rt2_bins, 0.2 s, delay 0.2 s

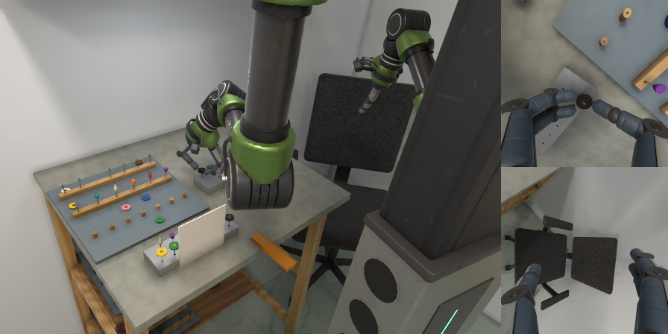R 430 -311 260, 73 -20 -65, 61 -23 76, 126, tips 0 -75 146, 12 74 147, -12 74 147. L 459 173 49, 0 0 -100, 64 77 0, 20, tips 0 19 129, 12 -19 131, -12 -18 131. Base. Camera -324 471 629, 72 -42 -55, -45 -89 9

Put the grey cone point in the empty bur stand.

0 128 128 128 128 128 128 0 128 128 128 128 128 128 128 128 128 126 148 136 128 128 128 213 128 128 128 128 128 128 128 128 128 128 128 128
